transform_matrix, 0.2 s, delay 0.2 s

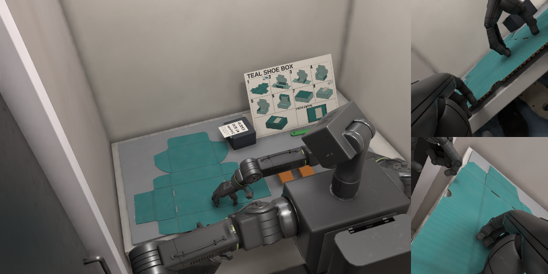R 408 227 27, 0 0 -100, 31 95 0, 52, tips 12 8 104, 17 72 105, 3 72 105, -10 72 102, -23 74 92. L 306 354 5, 47 0 -88, -88 0 -47, 26, tips 14 -13 91, 13 -66 91, 5 -37 63, -8 -34 55, -18 -33 50. Base. Camera -482 440 1203, 73 -13 -67, -26 -96 -9
right matrix: -0.951 0.311 0.003 0.408 0.311 0.951 0.000 0.227 -0.003 0.001 -1.000 0.027; gripper: 0.052; thumb: 0.012 0.008 0.104; index: 0.017 0.072 0.105; middle: 0.003 0.072 0.105; ring: -0.010 0.072 0.102; little: -0.023 0.074 0.092
left matrix: 0.002 -0.882 0.470 0.306 -1.000 -0.001 0.001 0.354 -0.001 -0.470 -0.882 0.005; gripper: 0.026; thumb: 0.014 -0.013 0.091; index: 0.013 -0.066 0.091; middle: 0.005 -0.037 0.063; ring: -0.008 -0.034 0.055; little: -0.018 -0.033 0.050
base: 0.000 0.000 0.000

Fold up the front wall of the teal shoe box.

right matrix: -0.951 0.310 -0.002 0.415 0.310 0.951 -0.004 0.229 0.000 -0.005 -1.000 0.037; gripper: 0.077; thumb: 0.013 -0.008 0.104; index: 0.017 0.084 0.106; middle: 0.004 0.087 0.106; ring: -0.010 0.085 0.103; little: -0.023 0.085 0.088
left matrix: 0.002 -0.883 0.470 0.306 -1.000 -0.001 0.001 0.354 0.000 -0.470 -0.883 0.005; gripper: 0.025; ring: -0.008 -0.033 0.055; little: -0.018 -0.033 0.051
